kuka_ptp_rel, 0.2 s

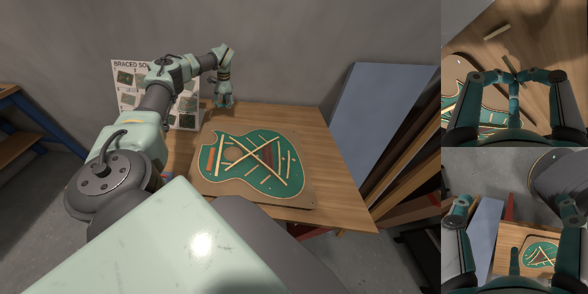R joints 123 66 -99 131 -107 120 95, 332 -299 220, 0 0 -100, -35 94 0, 142, tips 0 -82 147, 71 41 147, -71 41 147. L joints 90 54 -94 55 -120 104 5, 565 518 64, 1 -1 -100, 80 60 0, 4, tips 0 13 133, 7 -5 133, -7 -5 132. Torso joints 356. Base. Head 45 50. Camera 81 55 526, 45 46 -77, 71 -71 0

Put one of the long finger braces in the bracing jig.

R: PTP_REL {A1 -0.03, A2 -0.04, A3 -0.02, A4 -0.07, A5 -0.01, A6 -0.02, A7 -0.02}
L: PTP_REL {A1 0.46, A2 2.88, A3 1.30, A4 13.22, A5 0.48, A6 -0.66, A7 1.66}
L: GRIP(0.0)
